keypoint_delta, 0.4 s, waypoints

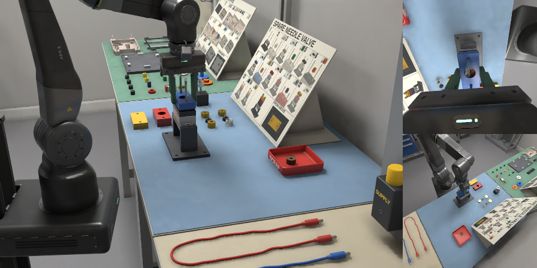R -52 457 1247, 0 100 0, -97 0 -24, 44. Base. Camera 598, -1 41 91, 100 1 0

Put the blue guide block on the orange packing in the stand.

R500505501494500498505500501 B500500500
